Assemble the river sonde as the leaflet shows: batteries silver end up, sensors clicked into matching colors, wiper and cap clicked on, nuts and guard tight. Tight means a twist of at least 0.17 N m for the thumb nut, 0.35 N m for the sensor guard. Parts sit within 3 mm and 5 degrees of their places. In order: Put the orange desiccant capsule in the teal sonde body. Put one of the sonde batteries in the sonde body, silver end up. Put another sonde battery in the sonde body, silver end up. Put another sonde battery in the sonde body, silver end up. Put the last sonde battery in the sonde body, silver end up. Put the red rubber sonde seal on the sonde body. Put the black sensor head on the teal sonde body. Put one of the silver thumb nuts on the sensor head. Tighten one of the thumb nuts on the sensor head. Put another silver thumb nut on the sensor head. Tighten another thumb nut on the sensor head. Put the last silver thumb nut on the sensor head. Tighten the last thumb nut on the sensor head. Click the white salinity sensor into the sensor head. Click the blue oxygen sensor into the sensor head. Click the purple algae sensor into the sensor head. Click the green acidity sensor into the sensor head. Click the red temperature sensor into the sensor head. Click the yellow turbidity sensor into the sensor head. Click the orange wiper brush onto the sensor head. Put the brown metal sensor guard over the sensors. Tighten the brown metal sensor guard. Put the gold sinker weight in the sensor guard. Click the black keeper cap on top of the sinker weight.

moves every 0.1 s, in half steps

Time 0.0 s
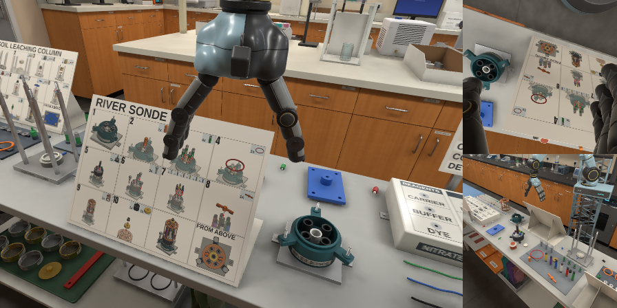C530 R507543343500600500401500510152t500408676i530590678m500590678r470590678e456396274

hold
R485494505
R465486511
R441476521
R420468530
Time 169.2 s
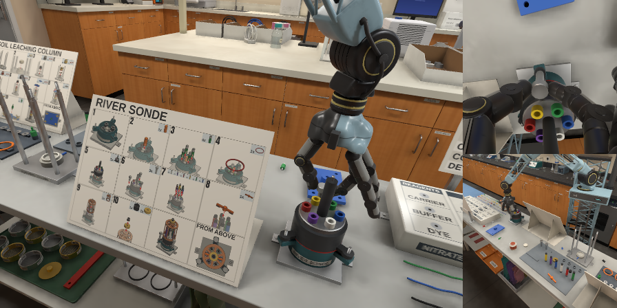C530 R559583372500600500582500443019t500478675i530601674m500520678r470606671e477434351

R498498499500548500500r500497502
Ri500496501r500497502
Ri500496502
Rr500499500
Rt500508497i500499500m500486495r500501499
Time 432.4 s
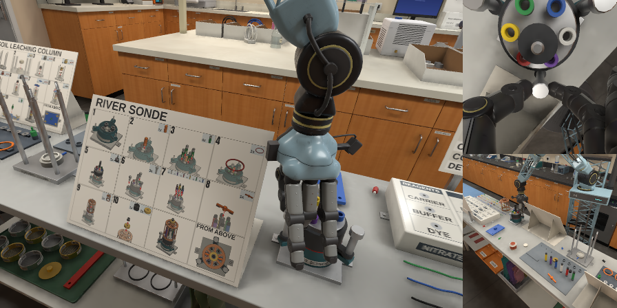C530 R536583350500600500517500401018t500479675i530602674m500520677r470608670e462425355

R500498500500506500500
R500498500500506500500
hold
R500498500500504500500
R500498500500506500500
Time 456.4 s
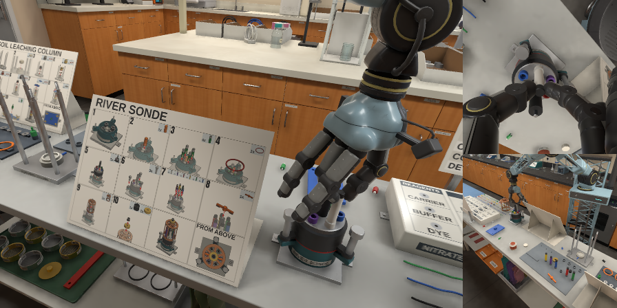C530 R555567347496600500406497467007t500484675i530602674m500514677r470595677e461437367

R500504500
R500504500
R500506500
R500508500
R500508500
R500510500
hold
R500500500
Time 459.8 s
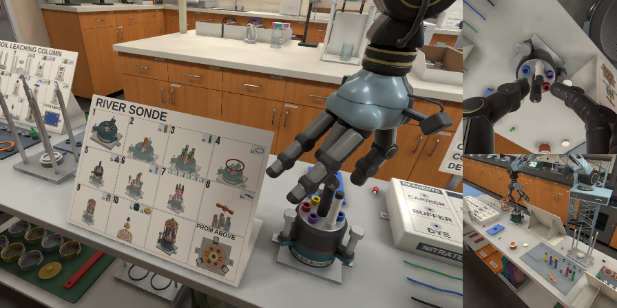C530 R555557346500600500406500467027t500474676i530619662m500524678r470623659e457431365

Ri500505495r500501499
Ri500505496r500503497
R498498499i500505496
hold
Ri500504496
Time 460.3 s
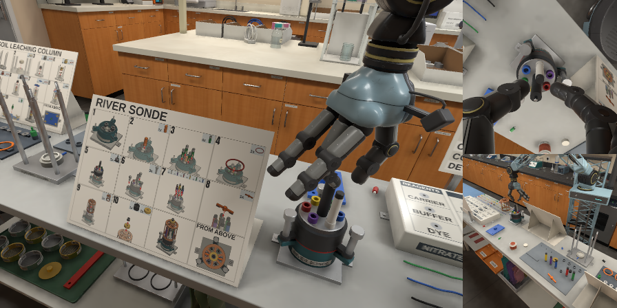C530 R555557346500600500406500467027t500474676i530623659m500524678r470622659e456431365

hold
hold
R514494512500496500500
R535490525500490500500
R555488540500482500500
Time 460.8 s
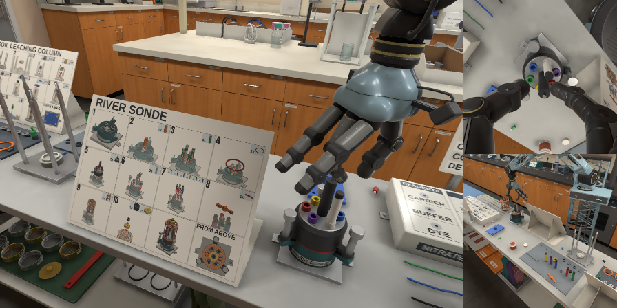C530 R560556350500600500407500463027t500474676i530625657m500524678r470622659e458432365

R563486552500478500500
R554486568501474498500
R536490584501470498500
R514494597501470498500
R497498601500472500500
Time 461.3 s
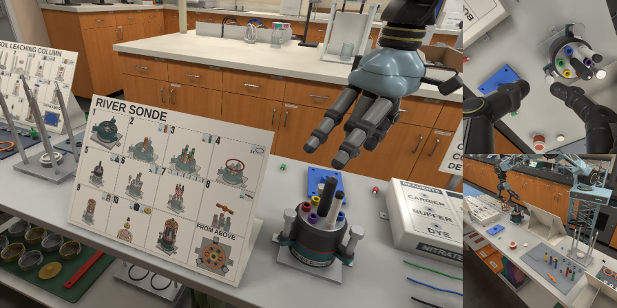C530 R569554371500600499419499441027t500474676i530625657m500524678r470622659e463439367

R480500600503472499500
R468502597503472499500e471510527
R453506591503474499500
R443510585500478500500
R432508576500480500500
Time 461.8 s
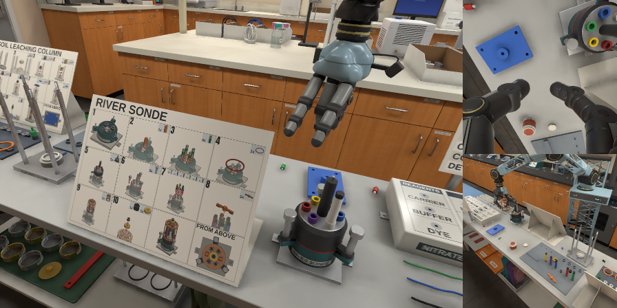C530 R560555393500600500434500425027t500474676i530625657m500524678r470622659e455441374

R423506570500480500500
R417506563500482500500
R415508560500484500500
R415508558502484501500
R415508558502484501500
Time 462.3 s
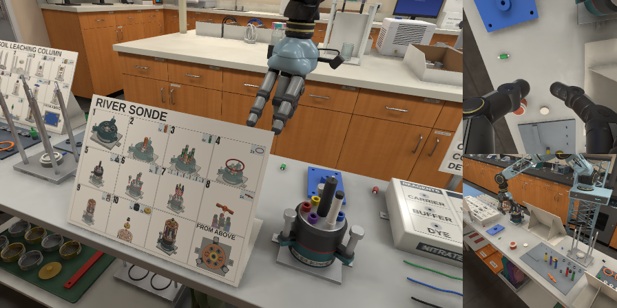C530 R539557409500600500447500415027t500474676i530625657m500524678r470622659e440437378

R416508556500484500500
R414510555500486500500
R411510554500488500500
R410512549499490502500
R409512547499492502500e439498511
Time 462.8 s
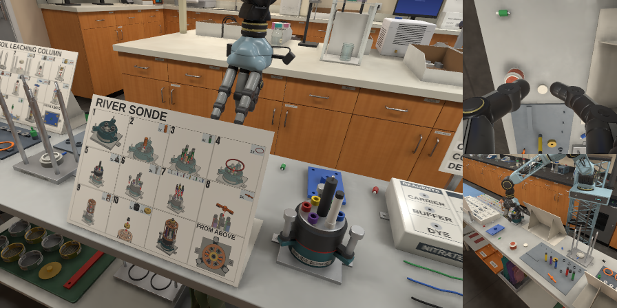C530 R516560424500600500458500409027t500474676i530625657m500524678r470622659e425434381

R410514545500494500500
R407516541500494500500
R407516541
R407516537
R404518538500498500500
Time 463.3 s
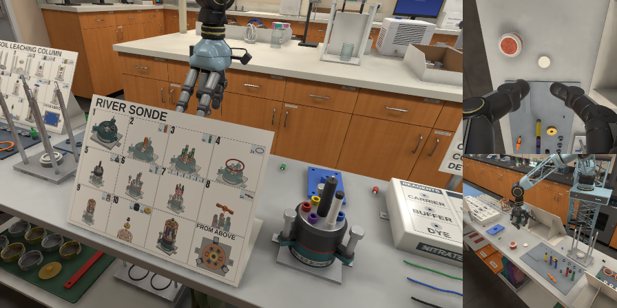C530 R492564435500600500461500408027t500474676i530625657m500524678r470622659e409433383

R405518536
R405518536
R407516537
R407516537500498500500
R405518536
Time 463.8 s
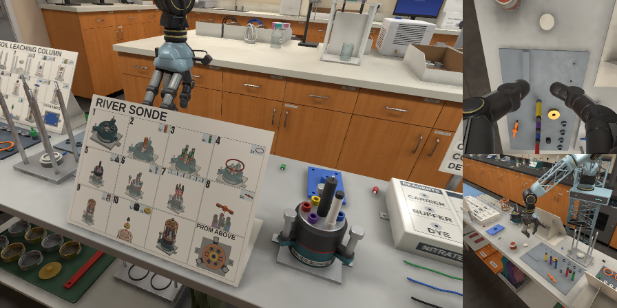C530 R467568444500600500462500407027t500474676i530625657m500524678r470622659e393434383

R405518536e440514503
R405518536e441516501
R405516536499498502500e445516501
R405516536
R406518534
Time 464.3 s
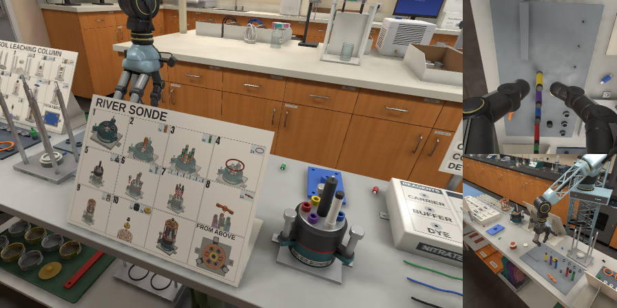C530 R440573455500600500463500407027t500474676i530625657m500524678r470622659e378438383

R404520534
R405518536
R410522534502498501500
R420528532
R435532525
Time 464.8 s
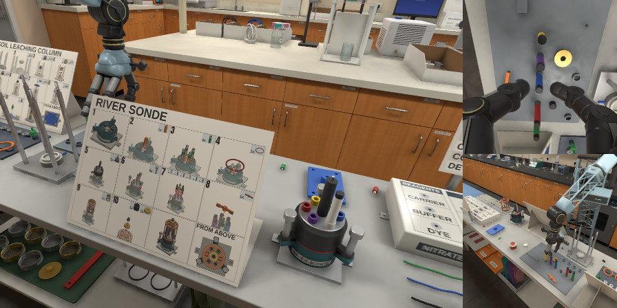C530 R418579463500600500464500407027t500474676i530625657m500524678r470622659e366444383

R452534517500500500500
R472538510
R484536506
R495536502
R500530500
